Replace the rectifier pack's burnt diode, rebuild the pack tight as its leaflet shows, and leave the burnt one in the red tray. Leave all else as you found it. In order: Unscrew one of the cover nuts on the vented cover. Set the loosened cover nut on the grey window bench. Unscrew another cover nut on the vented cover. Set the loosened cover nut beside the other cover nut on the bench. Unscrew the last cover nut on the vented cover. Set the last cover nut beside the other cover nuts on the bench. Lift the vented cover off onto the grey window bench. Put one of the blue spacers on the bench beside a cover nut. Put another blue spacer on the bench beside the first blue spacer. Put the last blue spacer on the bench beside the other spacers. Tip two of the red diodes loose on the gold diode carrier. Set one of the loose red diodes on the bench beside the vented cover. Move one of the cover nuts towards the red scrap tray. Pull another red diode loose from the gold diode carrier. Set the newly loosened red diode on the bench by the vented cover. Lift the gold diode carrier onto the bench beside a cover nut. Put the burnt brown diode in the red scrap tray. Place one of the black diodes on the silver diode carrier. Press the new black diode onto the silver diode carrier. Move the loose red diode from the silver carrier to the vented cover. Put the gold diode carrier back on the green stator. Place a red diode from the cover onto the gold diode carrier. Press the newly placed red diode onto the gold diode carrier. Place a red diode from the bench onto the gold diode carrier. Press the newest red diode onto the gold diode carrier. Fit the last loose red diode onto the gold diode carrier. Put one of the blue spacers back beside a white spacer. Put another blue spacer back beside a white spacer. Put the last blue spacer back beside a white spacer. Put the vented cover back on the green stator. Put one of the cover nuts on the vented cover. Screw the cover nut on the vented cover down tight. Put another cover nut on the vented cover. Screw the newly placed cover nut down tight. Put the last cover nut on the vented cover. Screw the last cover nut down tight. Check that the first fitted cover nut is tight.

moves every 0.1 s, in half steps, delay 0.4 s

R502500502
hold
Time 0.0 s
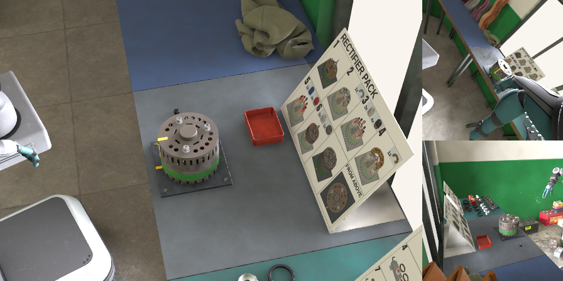C549 R384764455500600501586499552081t513490603i518589604m503589605e320713505

Re515492509
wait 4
B501496497
B504487489
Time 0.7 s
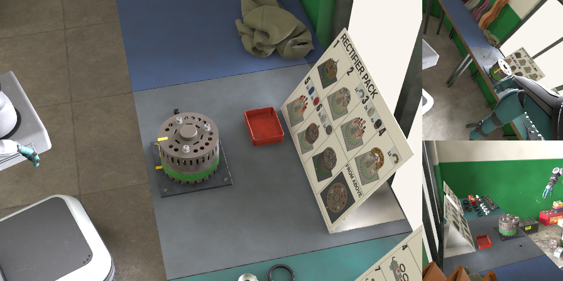C549 R384764455500600501586499552081t513490603i518589604m503589605e322712506

R504500498 B508474478
B512462468
B514452460
B516445454
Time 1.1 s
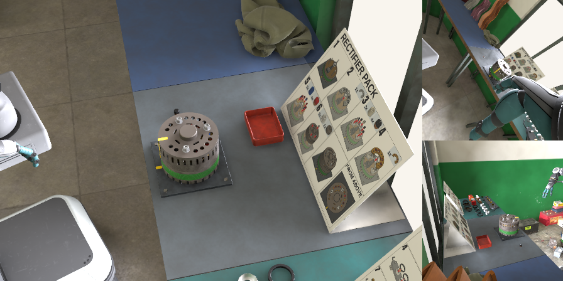C549 R384764454500600501586499551081t513490603i518589604m503589605e322712505

B517441450
B517441450
B516443452
B515448456
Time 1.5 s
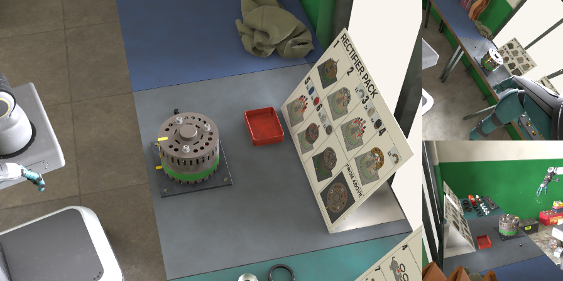C549 R391764433500600501592499540081t513490603i518589604m503589605e336712491

B513456463
B510467472
B506479482
hold
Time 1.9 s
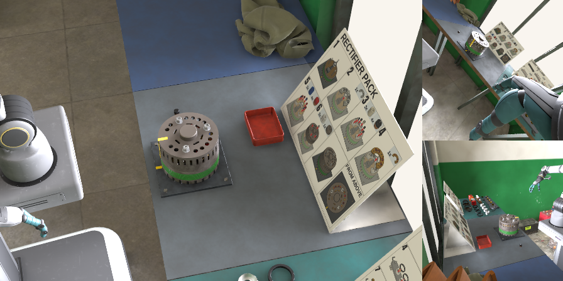C549 R396764410500600501596499528081t513490603i518589604m503589605e347712477

hold
hold
hold
R506500499
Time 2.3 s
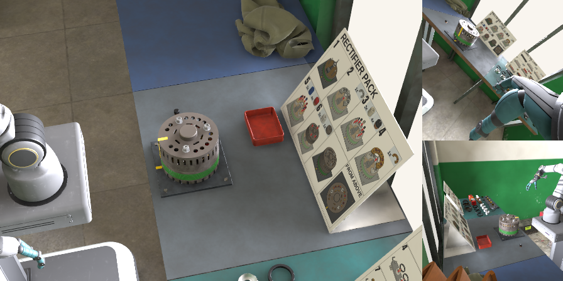C549 R397765396500600502598499521081t513490603i518589604m503589605e354712464

R523500508500502500500t500501500i500499500m500499500
R544502516500504500500t500502501i500498501m500497500
R571504529500506500500t500510503i500493502m500496501
R592506539500508500500t500503501i500497501m500498500
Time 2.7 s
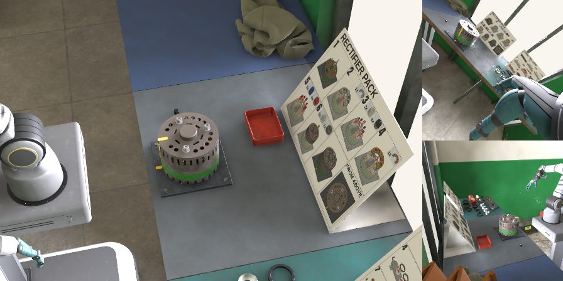C549 R396764396500600501598499521081t513490603i518589604m503589605e354712464

R603506548500510500500t500504501i500498501
R604508554500510500500t500510501i500494501m500498500
R602508558500512500500t500501500i500498500m500496500
R601508560500512500500t500511501i500494501m500495500
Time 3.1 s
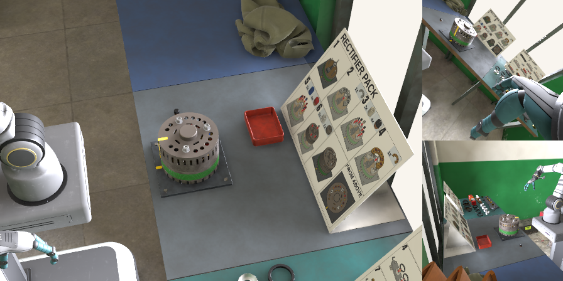C549 R405765400500600501598499518078t513495605i518585606m503586606e357711466

R599508564500512498500t500496499i500507498m500499500
R595508567500512498500t500499499i500502498m500495500
R592510571500514498500t500497499i500501498
R588510575500514498500t500501499i500496498
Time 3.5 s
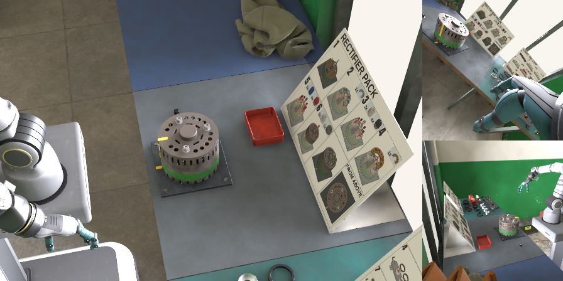C549 R424766410500600501599500511068t513500606i518578607m503584606e362708472

R584510580500514498500t500502500i500500499m500496500
R581510584500514498500t500503500i500497500m500495500
R575512587500516500500t500503500i500496500
R571512589500516500500m500495500
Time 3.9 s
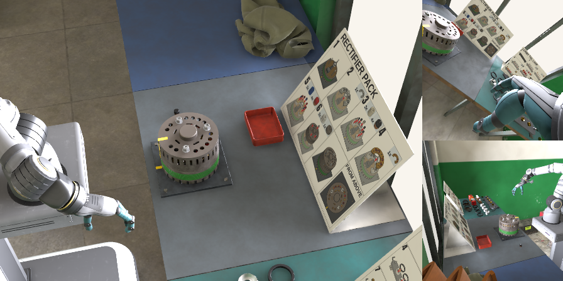C549 R441768422500600501600500503065t513500605i518578606m503579605e363707475

R568514592502516498500t500503500i500496500
R564514594502516498500t500503500i500495500m500495500
R562514596502516498500t500503500m500497500
R558514595500516500500t500503500i500496500m500497500
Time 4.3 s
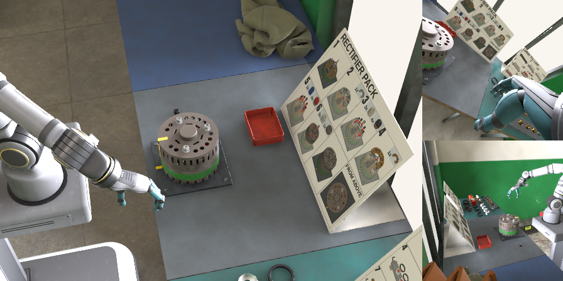C549 R456770438500600501600500493058t513503605i517574605m504574605e364707478

R547512584500512500500t500503500i500498500
R535510565500510498500t500503500
R520506536502506498500i500498500m500498500
R508502515t501513499i500491499m500495499
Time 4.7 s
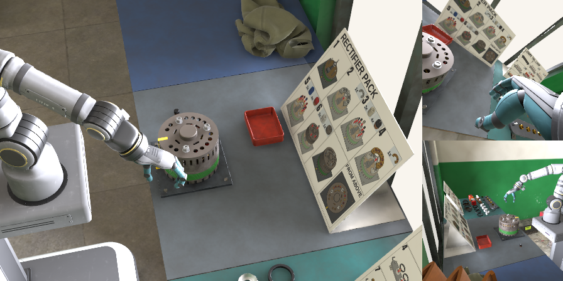C549 R468773455500600501598500483050t513507605i517569605m504569606e368706481

R502500502t500501500i501500500m500500499
Rt500499500i500503500m500501500
hold
Ri500502500
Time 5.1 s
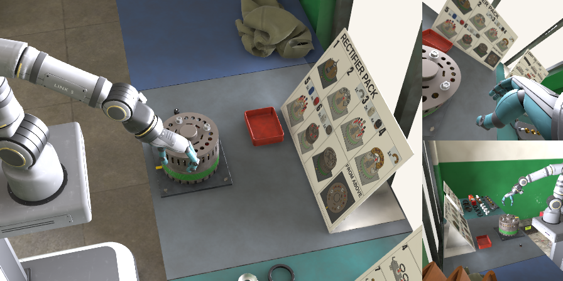C549 R473775466501600501597500477045t513510605i517567605m504567606e373705483

hold
hold
R504498498
hold
hold
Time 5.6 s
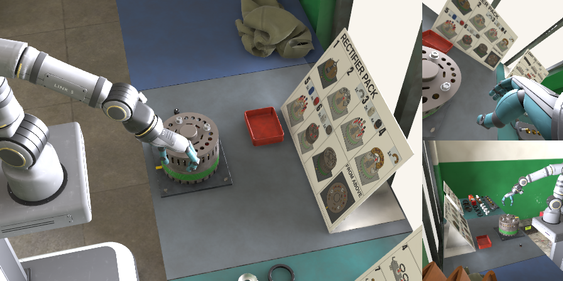C549 R473775466501600501597499477044t513511605i518568605m504567605e373705483

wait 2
Rt500498500i499503501m500496498
Rt500491501i498510501m500482490
Rt500484500i496517500m501472474
Rt500482499i496517498m501475466
Rt500487497i497511497m501486471
Rt500493498
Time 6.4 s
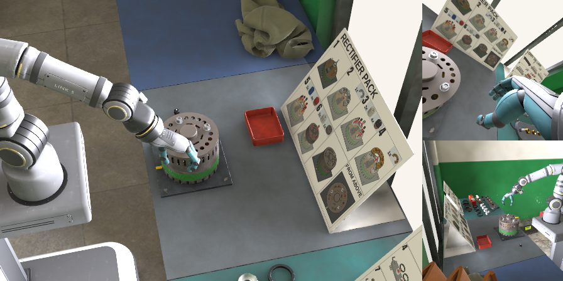C549 R473775466501600501597499477044t513511605i518568606m504567605e373705483

Rm501498494
Rm501500496
Rm500501496
hold
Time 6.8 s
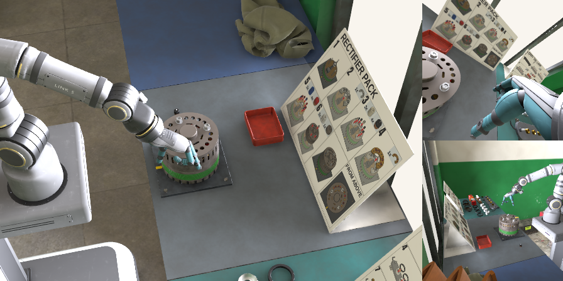C549 R473775466501600501597499477057t513492604i513587605m505537571e373705483

hold
hold
hold
hold
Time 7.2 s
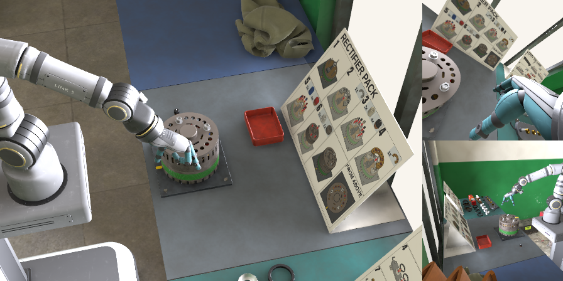C549 R473775466501600501597499477059t513490603i513585605m505536563e373705483

Rt500503501i500501500
R502502504500508500500t500501500i500502499
R503504508500516500500t500504501i500499500
R503504514500526500500i500499500
R506506519500534500500t500505501i500496501
R506506523500538500500t500509502i500491502
R506506523500540500500t500503500i500497500
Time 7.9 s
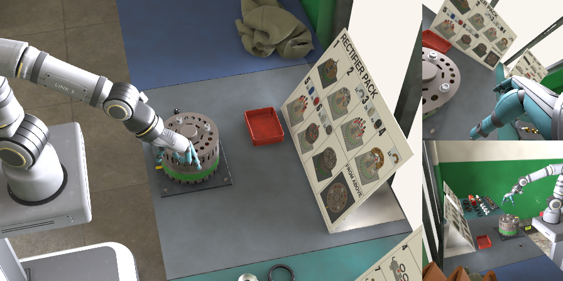C549 R473775466501600501597499474058t513491604i513586605m505537562e373705483

R506506521500540500500t500502500i500498500
R506506521500542500500t500515501i500486501m500500498
R506506521500542500500t500500499i500499500m501500500
R506506523500542500500t500501499i500499499m500500501
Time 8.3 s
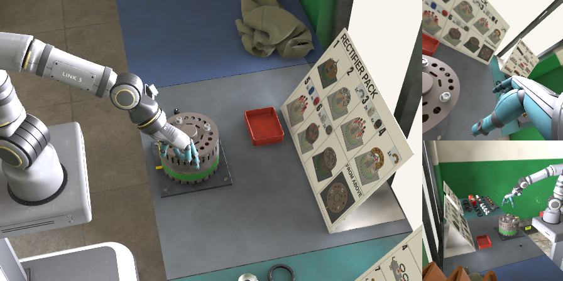C549 R474776470501600501589499455048t513498605i513580606m505537562e374705486

R506506523500540500500t500498499
R506506523500540500500t500503500i500499499
R506506521500540500500t500504500i500496500
R506506521500540500500t500507500i500495500
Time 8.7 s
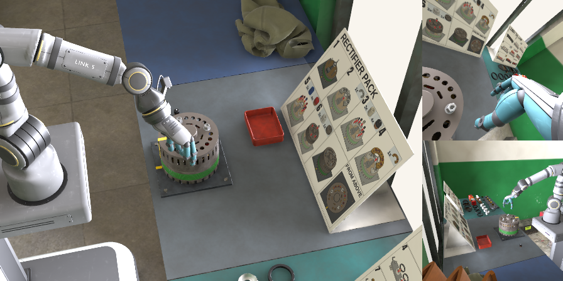C549 R475777474501600501574499433039t513504605i513574607m505537561e378705488

R506506521500540500500t500503500i500495500
R506506523500540500500t500505500i500495500
R506508523500542500500t500508500i500495500
R506508523500542500500t500505500i500495500
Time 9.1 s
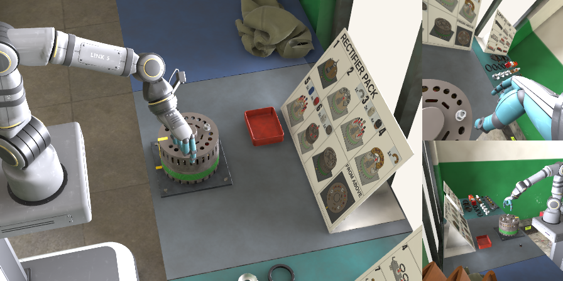C549 R475778478501600500551499414036t513506605i513572605m505537563e387705484

R506508521500540500500t500504500i500495500
R504506522500538500500t500503500i500495500
R504504518500532500500t500504500i500495500
R503504514500526500500t500504500i500495500
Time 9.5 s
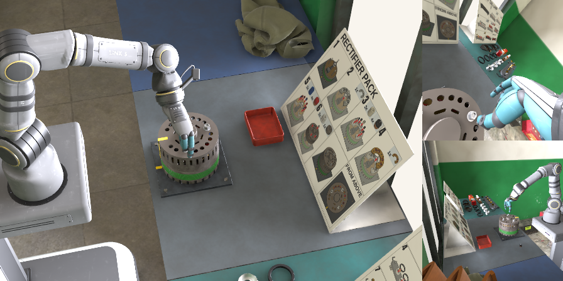C549 R476779482502600500530499405027t513512605i513567605m505537563e395706480

R503502508t500504500
Rt501512498i501489498m500500499
R500500500t502524493i503477492m500500497
Rt500504499i500496499m501500500
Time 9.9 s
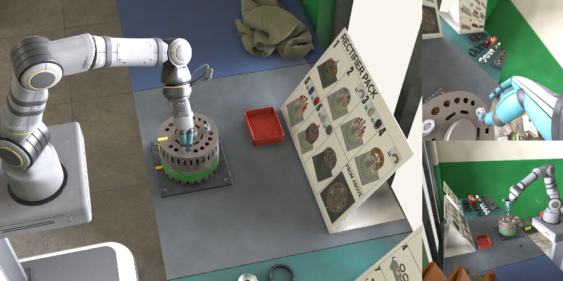C549 R477780486502600499506499400020t513517605i513561605m505537563e407709478

Rt499493501i498509502m500500501
hold
Rt499492502
hold
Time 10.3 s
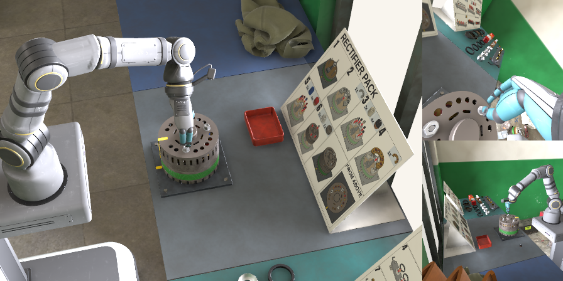C549 R477781487502600499503499400000t514533601i515544601m505537561e408710478

hold
hold
R500500500500494502500
R500500500500484502500
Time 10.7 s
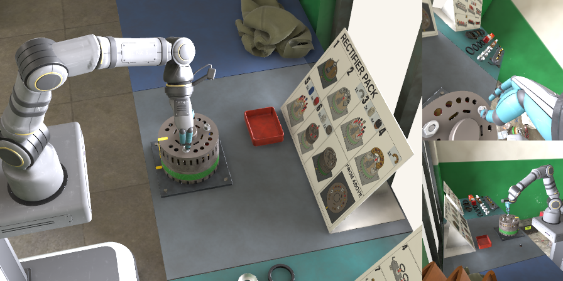C549 R477781487502600499503499400015t512520605i513558605m505537562e408710478

R500500498500472500500
R500500498500464500500
R498500498500458500500
R498500500500458500500
R498502500500458500500
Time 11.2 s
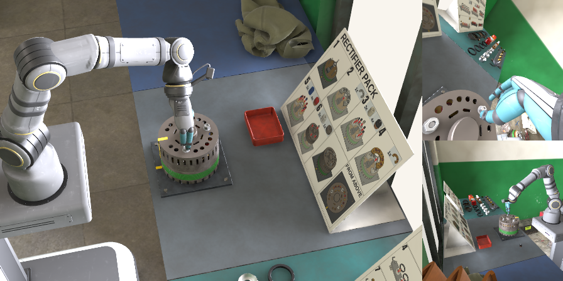C549 R477781487501600499510499400015t512520605i513558605m505537562e407709478

R498502498500458500500
R498504498500456500500
R500506498502458500500
R500512498502468500500
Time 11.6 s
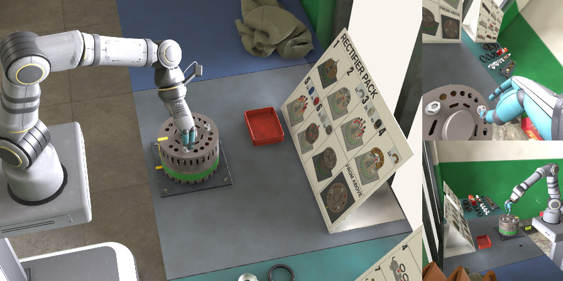C549 R476781487501600499535499406015t512520605i513558605m505537562e400707480

R500516498500480500500
R500518500500490500500
R502518500
R502516500
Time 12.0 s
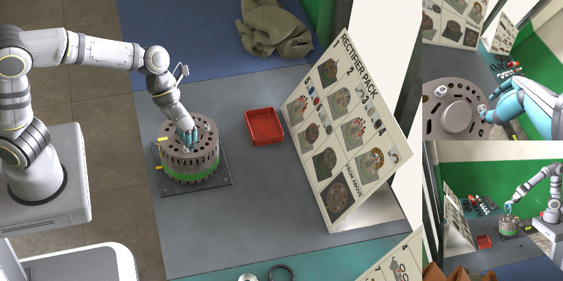C549 R476782487501600500559499419015t512520605i513558605m505537562e391705483

R502512498
hold
hold
hold
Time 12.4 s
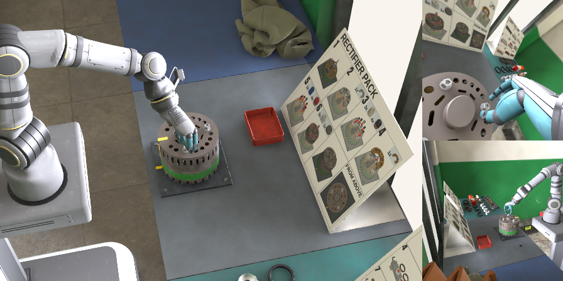C549 R476785487501600500564499423015t512520605i513558605m505537562e390705483

R500500500
R500500502500498500500t500505500i500498500
Rt500507500i500495500
hold
Rt500506500i500495500
Rt500505500i500495500
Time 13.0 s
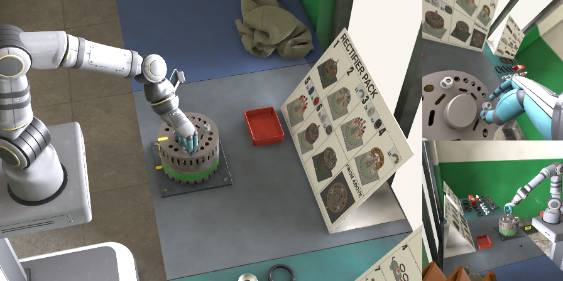C549 R476786487501600500564499423015t512520605i513558605m505537562e391705483

Rt500506500
Rt500500499i499493499
Rt500500499i499492499
R502500498
Ri500492499
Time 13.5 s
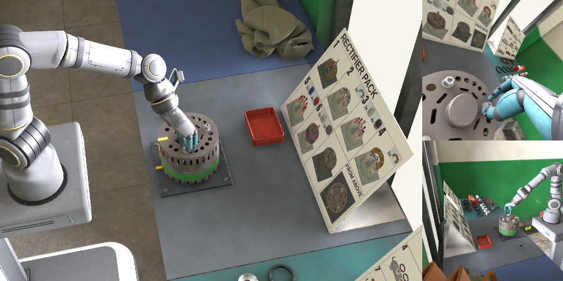C549 R476786487501600500565499424005t513527605i514554606m506536561e390705483

Ri500491499
hold
Ri500490499
Ri500489498
Rt502516494i502478491m500502501
Rt504531486i506469482m500500498
R498500500500498500500t506542473i509460468m500500497
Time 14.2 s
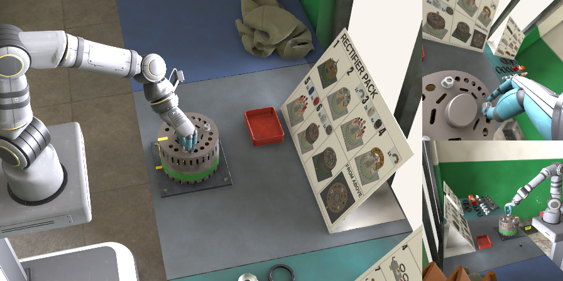C549 R476786487501600500565499424005t513526605i515553607m506535560e390705483

R496500498500492500500t505540474
R491500495500486502500t502530479m500500497
R490498497500476502500t501526481i508467473
R490498497500466502500t500527480m500500497
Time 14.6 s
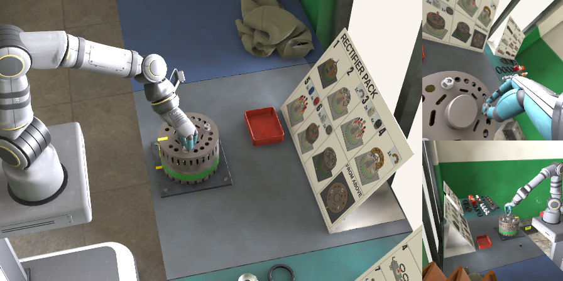C549 R477786487502600500565499424000t514529604i514546606m505537561e391705483

R490498497500460500500t494495504i499507502m500500505
R490500497500460500500
R489500495498460500500t495497502i499500500
R493500495498460502500t496510494i504479490m500501500
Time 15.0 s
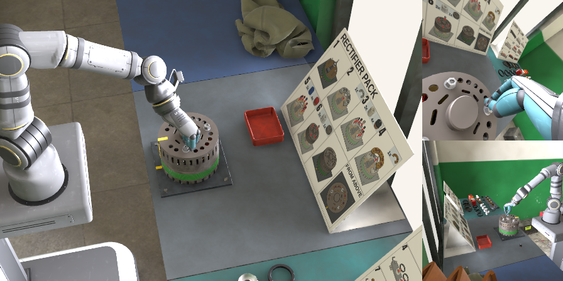C549 R478786487502600501571499430000t519541600i515540603m505536558e389705484

R493502495500458502500t498523484i508465477m500500497
R493502495500458502500t500527478i510462470
R494500497500460500500t499523481m500500497
R492500499500460500500t498519484m500500497
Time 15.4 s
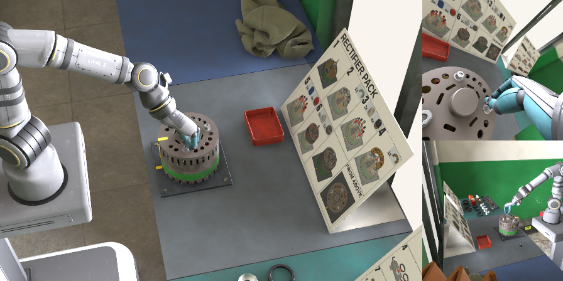C549 R477786488502600501586499450000t520544601i514547605m505536562e383704486

R488498497500460500500t496509493i508468473
R487498495500458502500t496508494i508469474m500500497
R487498493500460502500
R489498491500460502500m500500498
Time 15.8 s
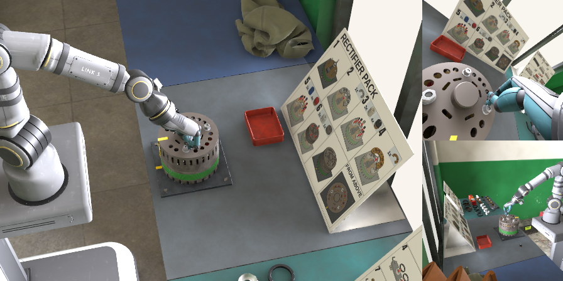C549 R478787488501600501597499477000t522559591i515539603m505537559e381704485

R489498489500466500500t495508494m500500498
R489498489498474500500m500500498
R491498489498486500500t494508494m500500498
Rm500501498
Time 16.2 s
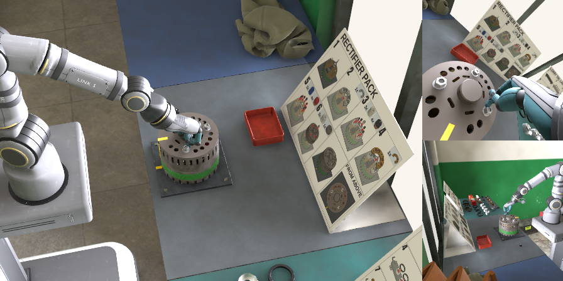C549 R478786489501600502600499503000t523559591i515538602m505537556e381704482

hold
hold
R491494487500500502500t496505497i507473479
R491490487t493490506i502489493m500500502
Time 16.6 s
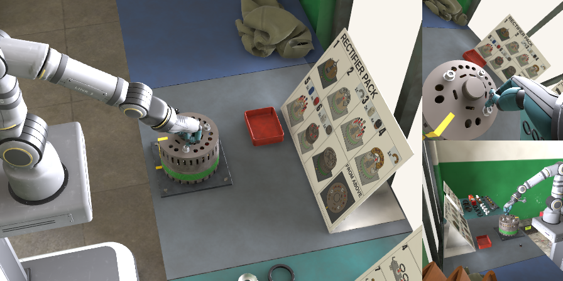C549 R478786489501600501598499518000t523559591i515539602m505537554e381704481

R491484487t492469513i499511502m500499504
R493478489t491466513i498519503m500498508
R497478490t491465513i498518502m500499506
R500486496t492474506
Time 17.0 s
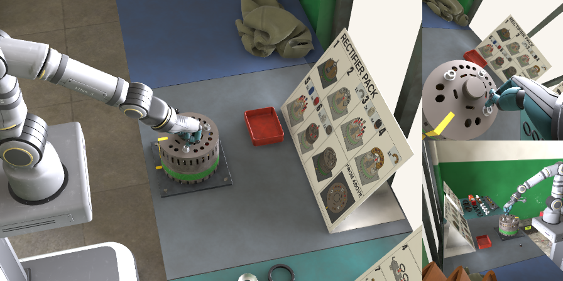C549 R478786489500600501598499518000t523559591i515539603m505538553e381704480

R502492500t495488501i499505500m500500502
hold
Ri500499500
hold
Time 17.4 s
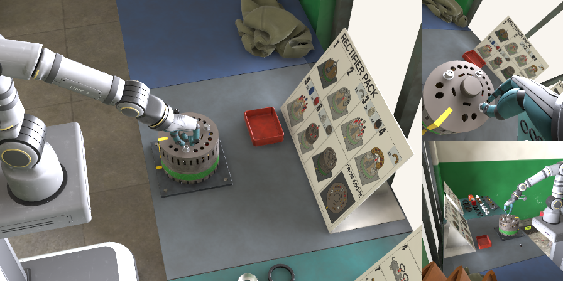C549 R477783488500600501598500518006t516528604i513557606m505537561e379704480

hold
R502500498500508500500
R502500498500516500500
R502500500500526500500
R502500500500534500500
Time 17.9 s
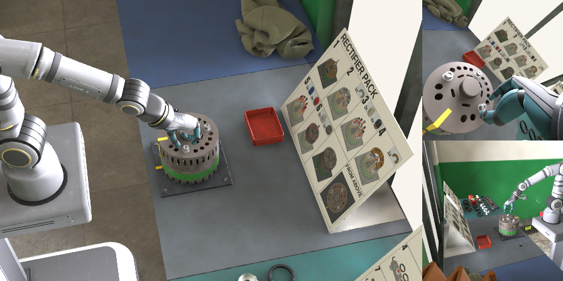C549 R477782488500600501598500518015t512520604i513559606m505536562e379704481

R502500500500540498500
R502500500500540498500
R500500500500540500500
R500500500500542502500
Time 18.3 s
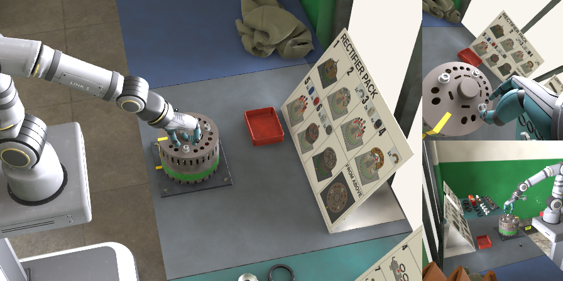C549 R477782488500600501600500506015t512520604i513559606m505536562e378704481

R502502500500542500500e506502521
R502502500500540500500
R502506500500534500500
R502510500500526500500
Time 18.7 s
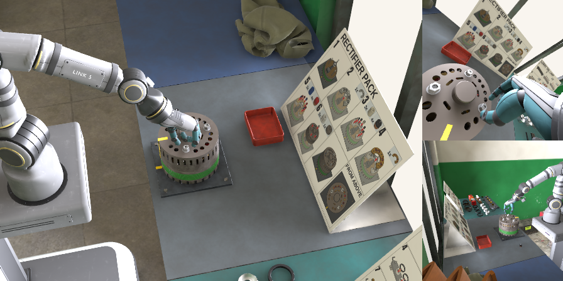C549 R477783487501600501598500481015t512520604i513559606m505536562e378704485

R502512498
R500514498
R500514500
R502510500
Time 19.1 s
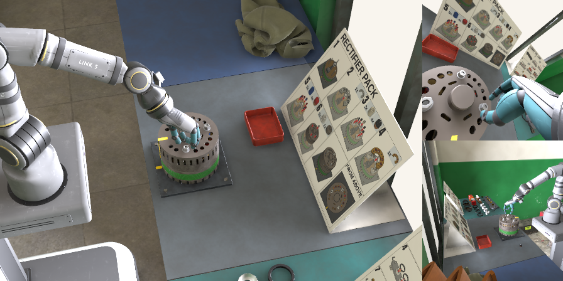C549 R477783487501600501591500458015t512520604i513559606m505536562e379705488

R502506500
hold
hold
hold
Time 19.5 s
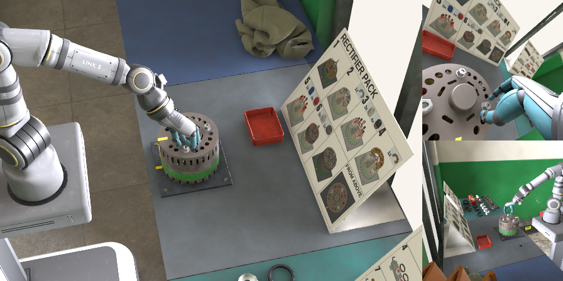C549 R476786487501600500589499454015t512520604i513559606m505536562e381705487

R500500498500506500500
R500500498500512500500t500502501i499497500
R502500500t500504501i500494500
Rt500505500
Rt500506500i500494500
